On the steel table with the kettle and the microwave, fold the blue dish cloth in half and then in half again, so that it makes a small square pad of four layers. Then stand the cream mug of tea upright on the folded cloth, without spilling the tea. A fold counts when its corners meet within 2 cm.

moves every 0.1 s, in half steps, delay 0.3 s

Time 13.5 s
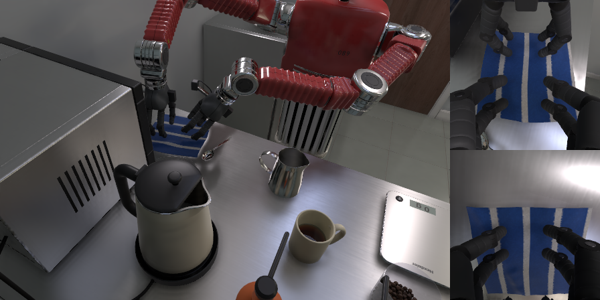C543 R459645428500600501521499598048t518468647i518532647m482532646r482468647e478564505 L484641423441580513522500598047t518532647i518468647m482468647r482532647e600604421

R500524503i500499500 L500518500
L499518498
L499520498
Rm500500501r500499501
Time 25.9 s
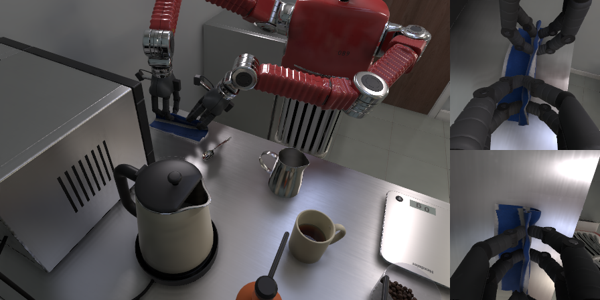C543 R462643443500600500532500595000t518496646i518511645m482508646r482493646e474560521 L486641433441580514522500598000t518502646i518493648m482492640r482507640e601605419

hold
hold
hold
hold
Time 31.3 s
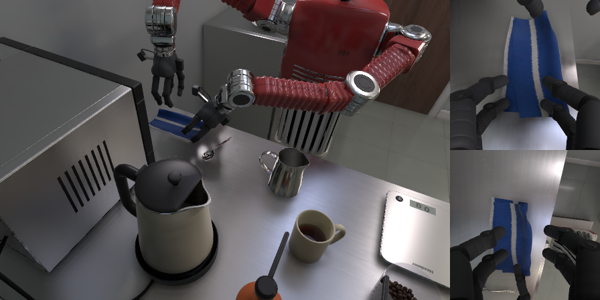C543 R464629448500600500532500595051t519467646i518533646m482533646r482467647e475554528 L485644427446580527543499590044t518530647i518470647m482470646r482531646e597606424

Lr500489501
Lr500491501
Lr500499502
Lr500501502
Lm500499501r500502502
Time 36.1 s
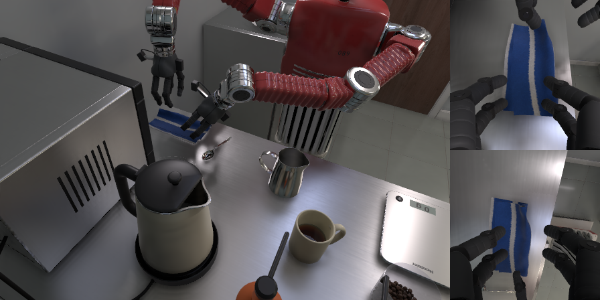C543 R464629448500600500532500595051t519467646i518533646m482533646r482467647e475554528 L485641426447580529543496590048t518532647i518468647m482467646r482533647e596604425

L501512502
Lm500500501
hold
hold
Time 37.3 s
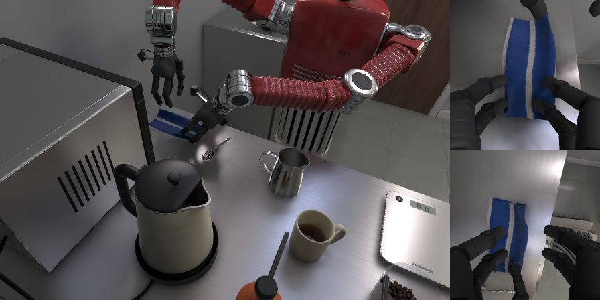C543 R464629448500600500532500595051t519467646i518533646m482533646r482467647e475554528 L484644426447580528543498590048t518532647i518468647m482468646r482514647e596605425

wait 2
L502498499
L502490499
L500480497
L498470497
L498470497
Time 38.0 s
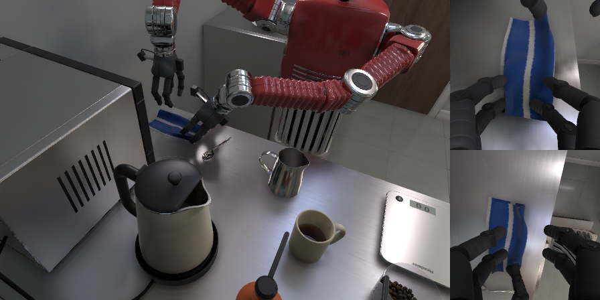C543 R464629448500600500532500595051t519467646i518533646m482533646r482467647e475554528 L484644426447580528543497590048t518532647i518468647m482468646r482514646e596605425

L498474497
L500482497
hold
hold
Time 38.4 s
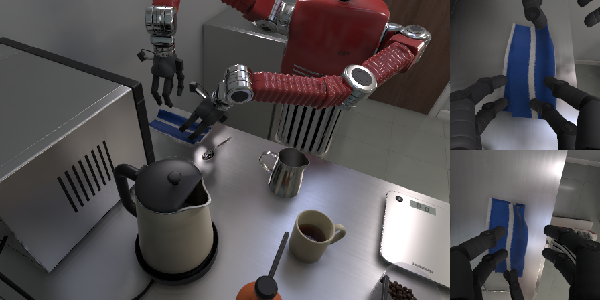C543 R464629448500600500532500595051t519467646i518533646m482533646r482467647e475554528 L484639425447580528543497590048t518532647i518468647m482467647r482514646e594601426

hold
Lr500518500
Lt500504500i500496500m500496500r500522500
Lt500507500i500492500m500493500r500522500
Lt500508500i500492500m500492500r500514500
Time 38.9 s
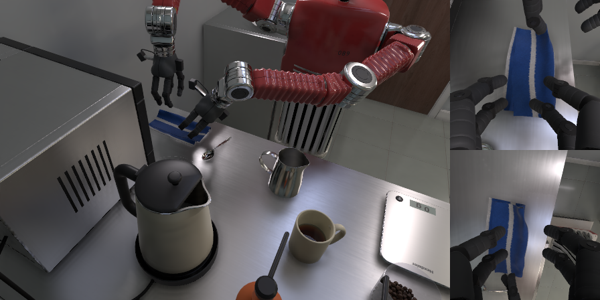C543 R464629448500600500532500595051t519467646i518533646m482533646r482467647e475554528 L484638425447580528543497590048t518532647i518468647m482467647r482518647e594601426

hold
hold
hold
hold
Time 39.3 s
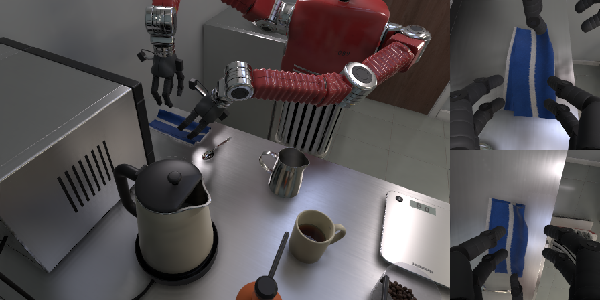C543 R464629448500600500532500595051t519467646i518533646m482533646r482467647e475554528 L484638425447580528543497590063t518540647i518461647m482461647r482539647e594601426

L502504503502500499500
L507514505504500499500
L508520507
L508520504502500499500
L505518503
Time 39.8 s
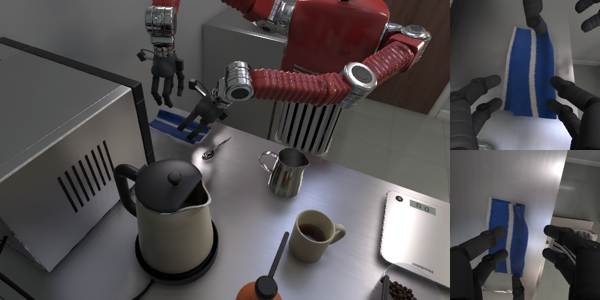C543 R464629448500600500532500595051t519467646i518533646m482533646r482467647e475554528 L484639425447580529543496590065t518541647i518459647m482459647r482541647e595602426

L502516503
L501512502
hold
L501506502502500499500
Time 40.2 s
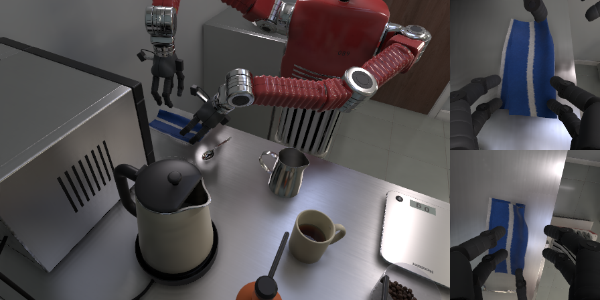C543 R464629448500600500532500595051t519467646i518533646m482533646r482467647e475554528 L485643426448580530543494590065t518541647i518459647m482459647r482541647e596605425

hold
hold
Lr500484500
hold
hold
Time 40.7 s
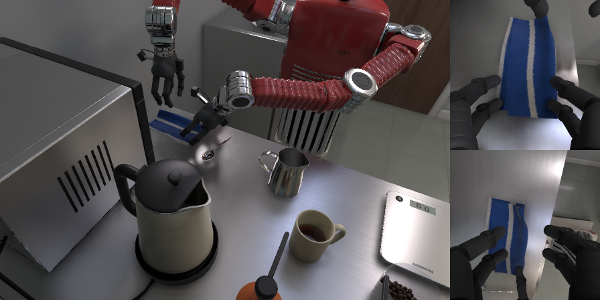C543 R464629448500600500532500595051t519467646i518533646m482533646r482467647e475554528 L485644426447580530543495590065t518541647i518459647m482459646r482540647e596605425

hold
hold
hold
hold
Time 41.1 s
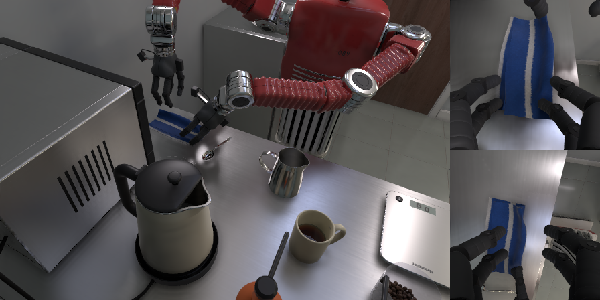C543 R464629448500600500532500595051t519467646i518533646m482533646r482467647e475554528 L485644426447580529543495590065t518541647i518459647m482459646r482525647e596605425

hold
hold
Lr500493500
hold
Lr500494500
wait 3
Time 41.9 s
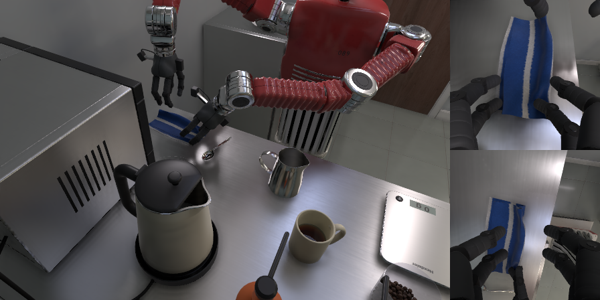C543 R464629448500600500532500595051t519467646i518533646m482533646r482467647e475554528 L485644426447580529543495590065t518541647i518459647m482459646r482519647e596605425

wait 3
L503498500
L502490499
L500478497
L500468500
L500466500
L499470498
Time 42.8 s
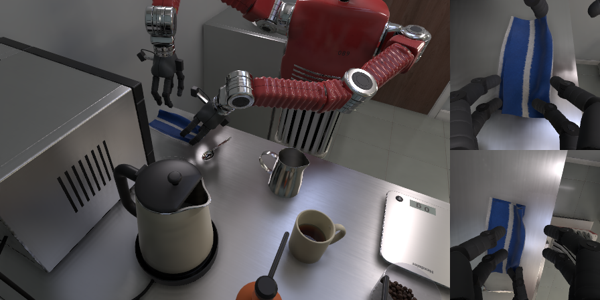C543 R464629448500600500532500595051t519467646i518533646m482533646r482467647e475554528 L485643425448580530543494590065t518541647i518459647m482459647r482518647e595604425

hold
L500492503
hold
hold
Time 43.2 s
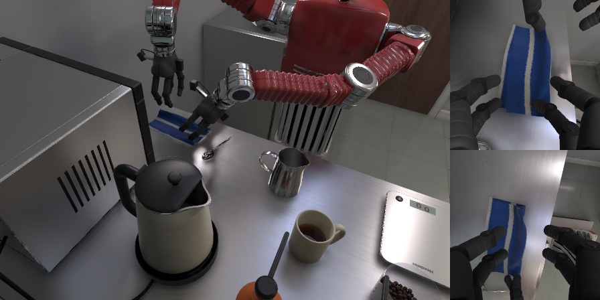C543 R464629448500600500532500595051t519467646i518533646m482533646r482467647e475554528 L485637425448580530543494590065t518541647i518459647m482459647r482518647e595600426

Lt500498500i500502500m500503500r500519500
Lt500501500i500498500m500499500r500524500
Lt500504500i500495500m500496500r500523499
Li500495500r500513499
hold
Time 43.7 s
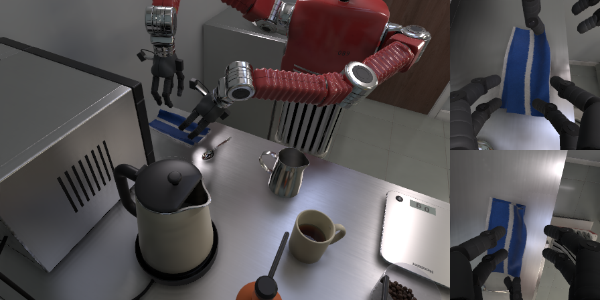C543 R464629448500600500532500595051t519467646i518533646m482533646r482467647e475554528 L485637425448580530543494590064t518540647i518460647m482460647r482527647e595600426

hold
L498498501
L488502504502500503500
L479506509503500507500
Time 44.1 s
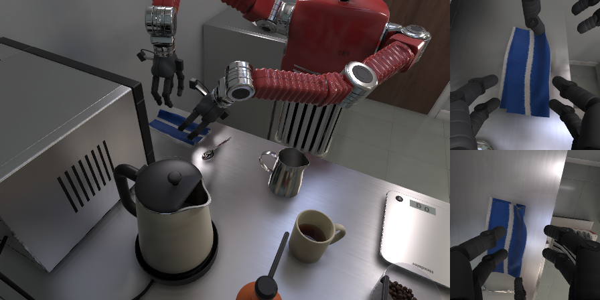C543 R464629448500600500532500595051t519467646i518533646m482533646r482467647e475554528 L485637425448580530543494590073t518544647i518455647m482456647r482544646e595600426

L482512509503500507500
L488516507
L494516505501498502500
L497516502
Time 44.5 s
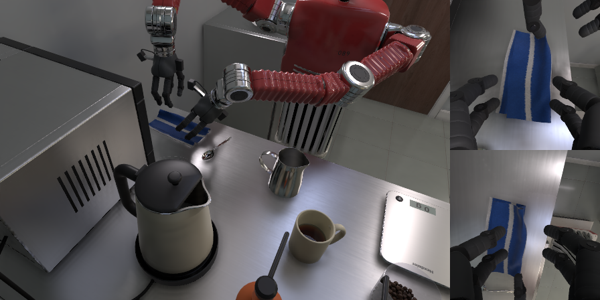C543 R464629448500600500532500595051t519467646i518533646m482533646r482467647e475554528 L482638426446578532543494590073t518545647i518455647m482455647r482545646e593602428

L502518499
L503518500
hold
hold
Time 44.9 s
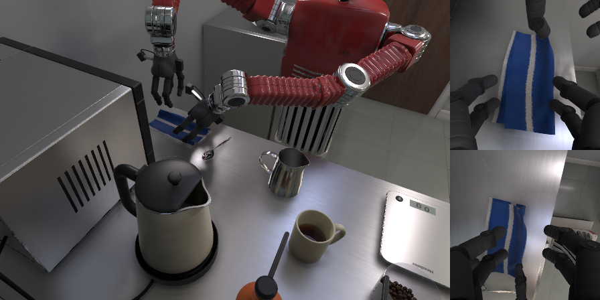C543 R464629448500600500532500595051t519467646i518533646m482533646r482467647e475554528 L480643426444577532543493590073t518545647i518455647m482455647r482545646e592604429

hold
Lr500491500
L501504502r500485501
Lr500485501
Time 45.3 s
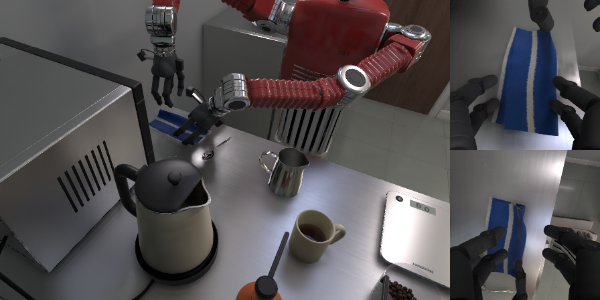C543 R464629448500600500532500595051t519467646i518533646m482533646r482467647e475554528 L480643426444577531543494590073t518545647i518455647m482455646r482544646e592605429

Lr500486500
Lr500487499
hold
hold
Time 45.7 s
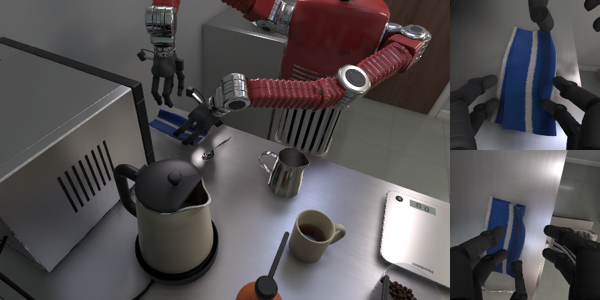C543 R464629448500600500532500595051t519467646i518533646m482533646r482467647e475554528 L480643426444577531543494590073t518545647i518455647m482455646r482529647e592605429

Lr500498500
hold
hold
L501506502497500502500
L502508503493500503500
